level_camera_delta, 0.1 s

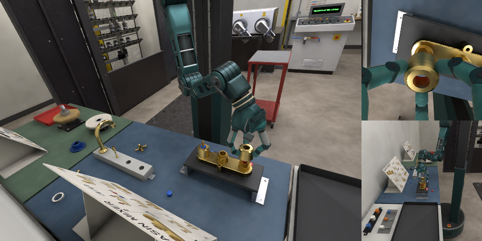R 169 401 423, 5 100 0, -70 4 72, 42, tips 0 -29 152, 25 15 152, -25 15 153. Base. Camera 568, -6 54 84, 99 10 0

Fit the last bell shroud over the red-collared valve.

R500525500500500500485t500509497i489492495m511495496 B500500500
